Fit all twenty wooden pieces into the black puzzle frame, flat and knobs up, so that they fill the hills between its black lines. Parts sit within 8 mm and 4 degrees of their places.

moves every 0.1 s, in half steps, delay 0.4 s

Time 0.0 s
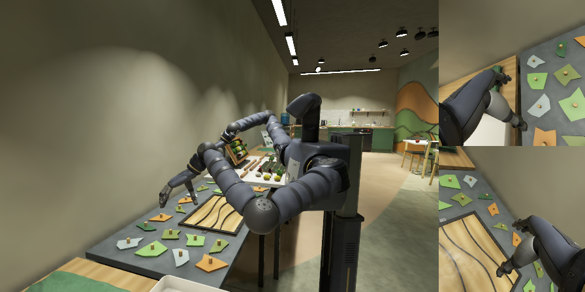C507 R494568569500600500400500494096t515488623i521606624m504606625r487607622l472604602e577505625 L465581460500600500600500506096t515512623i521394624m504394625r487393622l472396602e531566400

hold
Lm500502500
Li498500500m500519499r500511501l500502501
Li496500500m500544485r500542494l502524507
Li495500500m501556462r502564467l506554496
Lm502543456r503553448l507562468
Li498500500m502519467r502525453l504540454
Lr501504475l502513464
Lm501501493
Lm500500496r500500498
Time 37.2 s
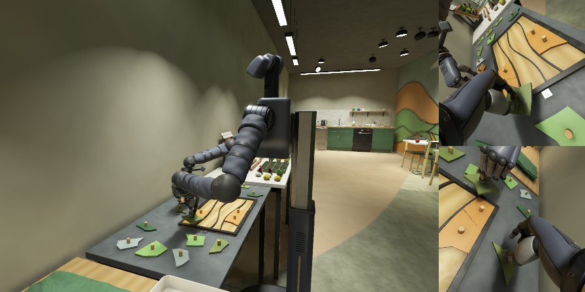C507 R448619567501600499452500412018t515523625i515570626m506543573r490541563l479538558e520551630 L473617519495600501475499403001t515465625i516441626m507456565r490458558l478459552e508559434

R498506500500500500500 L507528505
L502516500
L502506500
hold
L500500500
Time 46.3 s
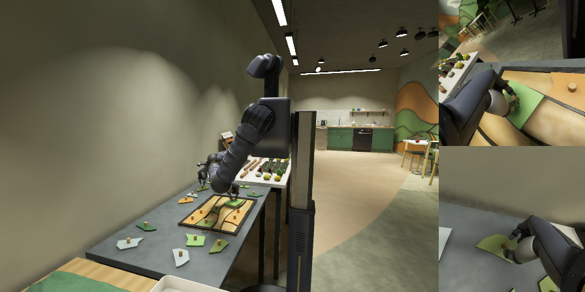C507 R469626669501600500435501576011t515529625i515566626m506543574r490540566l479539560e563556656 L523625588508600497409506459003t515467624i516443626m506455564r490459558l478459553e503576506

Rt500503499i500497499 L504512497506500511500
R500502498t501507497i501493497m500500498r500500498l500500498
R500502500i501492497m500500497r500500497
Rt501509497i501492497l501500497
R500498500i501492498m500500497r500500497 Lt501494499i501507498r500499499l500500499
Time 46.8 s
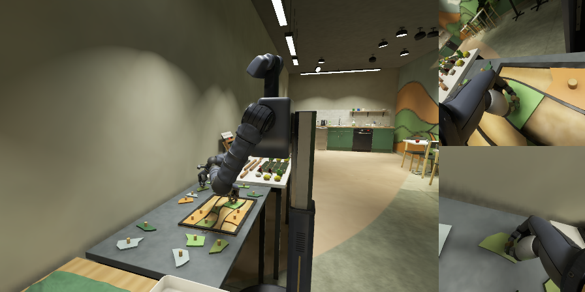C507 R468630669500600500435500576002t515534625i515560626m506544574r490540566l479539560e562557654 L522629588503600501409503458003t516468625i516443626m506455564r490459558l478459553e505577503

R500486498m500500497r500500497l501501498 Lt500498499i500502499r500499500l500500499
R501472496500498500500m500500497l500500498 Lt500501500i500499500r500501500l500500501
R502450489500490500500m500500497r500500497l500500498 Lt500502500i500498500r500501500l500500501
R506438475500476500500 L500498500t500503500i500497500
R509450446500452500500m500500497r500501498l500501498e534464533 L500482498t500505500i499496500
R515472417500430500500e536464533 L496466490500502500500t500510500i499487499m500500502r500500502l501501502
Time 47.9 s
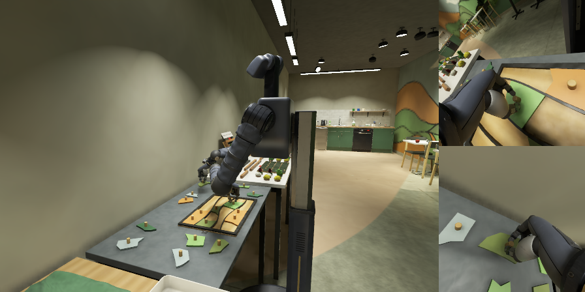C507 R471618658500600500414500550002t515535624i516559626m506544566r490541559l478541553e569550661 L522626587502600501409503458012t515473625i515437626m506455564r490459558l478459553e504577502

R518500400498414500500 L446502381498526502500m500500502r500500502l501500502
R518500400498414500500 L446502383498526502500m500500502
R518498398498414500500 L447502385498526500500m500500502l501500502
R516498398498414500500 L446500383498524500500m500500502e489468419
R516500398500414500500 L448500383498524500500m500500502l500500501
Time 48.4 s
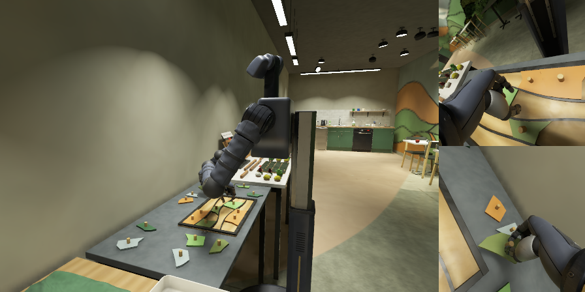C507 R476617630500600500404501473002t515535624i516559626m506544565r490542558l478541552e569543666 L511619564501600501403501475018t515476625i515430625m506457570r490460564l478461557e495574483

R518500398500412500500 L448502383498526500500m500500502
R518500398498412500500 L446502383498526500500m500500502
R516498400500414500500 L447500385498526500500
R518498400500416502500e411512440 L449500385500526500500
R518498400503414504500 L448500383500524500500
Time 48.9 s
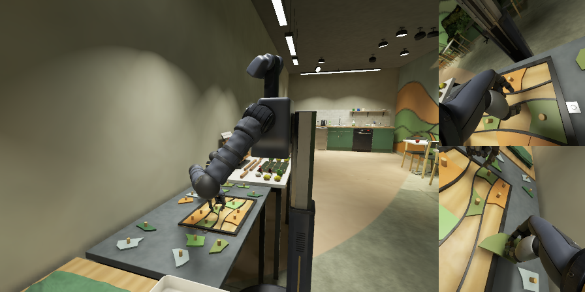C507 R481617603500600501452500412002t515535624i516559626m506544565r490542558l478542552e555544662 L497619532500600501400500498018t516476625i515430625m506457572r490460566l479461559e491565460

R518498400503414506500 L448500383498524500500
R520498399505416505500 L447500385498526500500
R520498401505418507500 L447500387498526500500
R518500410505424507500 L450500391498524500500
R516506424507436507500e445492410 L455502398500522500500
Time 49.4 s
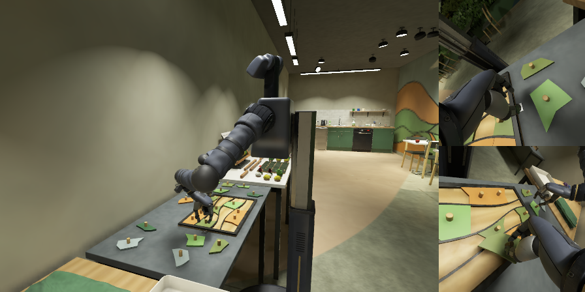C507 R486617576498600500531501405002t515535624i516559626m506544565r490542558l478542552e533548647 L483619500500600501402499522018t516476625i515430625m506457574r490460566l479461560e491552441

R511520445505454507500 L464508417500518500500
R507532466503472508500t502508498r499501499 L473516437498514500500
R506534485503486506500 L484522464498508500500
R504524497 L494524487
R500512500 L498516498
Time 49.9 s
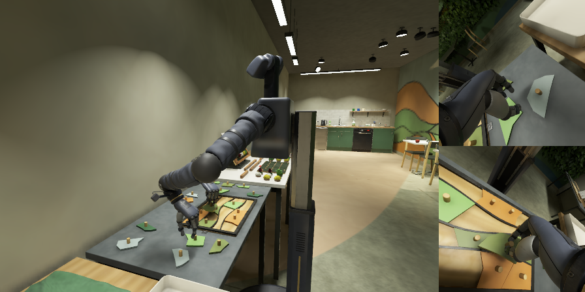C507 R491618551491600501586509450002t515535624i516559626m506544565r490542558l478542552e515549622 L469619470500600501410500543018t516476625i515430625m506457574r490460566l479461560e493540429

R500504500
hold
hold
R500504502498494500500 L502510502t500495500i500504500
R500508502498490498500 L500520502
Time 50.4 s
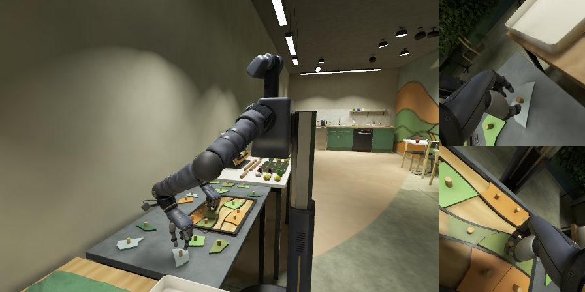C507 R492624547486599502592513463002t516535624i516559626m506544565r489542557l478542552e513551615 L465624461500600500413500549018t516476625i515430625m506457574r490460566l479461560e494540429

R504510499 L500526502500502500500t499495500
R506512497499498496500 L500524500t500495500i500504500
R498516500499500484500 L502518500t500496500i500504500
R492516501498500474500 L502512500t500496500i500504500
R492510501497500480500 Lt500495500i500504500
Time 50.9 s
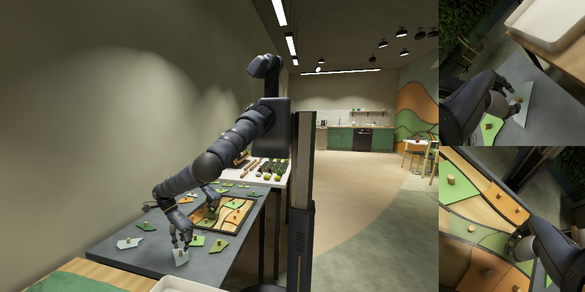C507 R492625547487599500593513466002t516535624i516559626m506544565r489542557l478542552e513551614 L465626461500600500413500549013t516473625i516432625m506457574r490460566l479461560e493541430

R498504500 Lt499495500i500505500
Lt500495500i500505500
Lt500498499i500501499
Rt500506498i501494498 L500496502t501494498i501505498m500500499r500500499l500500499
Rt500502500i500498500 L500482502500498500500t501492497i501507497m500500497r500500497l501500497
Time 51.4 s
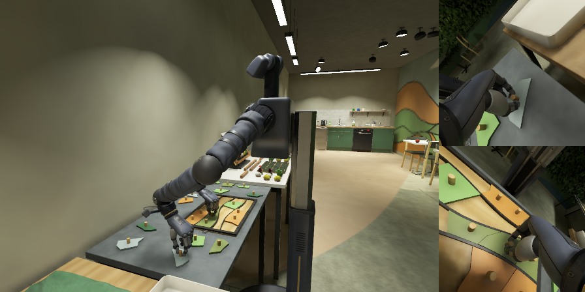C507 R492629546501600499594499467002t516535624i516559626m506544565r489542557l478542552e513553607 L465631461500600500413500550005t515467625i516438625m507457574r490460566l479461560e493543431

Rt500499500i500501500 L501464506500496500500i501507498
Rt500498500i500502500 L505442528500484500500m500500497r500500497
R500498500t500497500i499503500 L509432555500470500500t500494498m500500497r500500497l500500498
R500484502500502500500t500496500i499504500 L515454589500452500500m500500497l500500498
R502466510500506500500t500491500i500509500m500499504r500499504l500499502 L521484616500438500500
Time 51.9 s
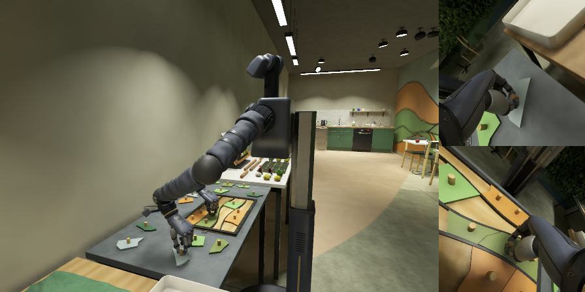C507 R492629546501600499594499467002t516534624i516559626m506544565r489542557l478542552e513553607 L465629461500600500413500549001t515464624i516439625m507457573r490460565l479461558e493542431

R504454534500524500500m500499505l501498505 L525498630500432500500m500500497r500500497l501499498
R506450564500546500500i500506500m500500504l500499504 L523500630500430500500
R510468596500568500500t499498500m500500502r500500502l500500503 L523500630502430500500
R513490617500584500500m500500502r500500502l500500502 L526500632502430500500m500499498r500499499l500499499
R517500625500592500500m500500502 L526500632502430500500e505536532
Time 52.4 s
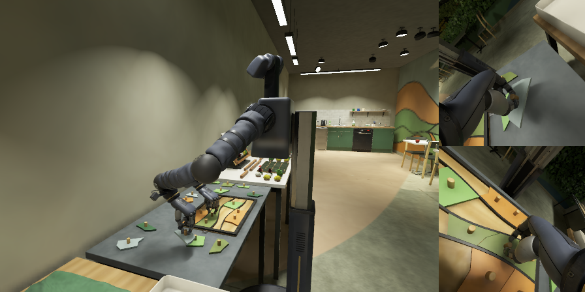C507 R492626547501600499594499465010t516529625i515564626m506544565r490542558l478541553e513552610 L468617479499600500402499517001t515464624i516440625m507456569r490460561l479461555e492543432

R517502625500592500500m500500502r500500502 L525500630502430502500
R514502623500592500500m500500502r500500502l501500501 L525500628502430502500m500500499r499499499l500500499
R514502623500592500500m500500502 L525500628502430502500
R515500625500592500500m500500502e623458569 L523500628502430502500
R513500626500592500500m500500502r500499501l500499501e615450556 L523500630503430504500
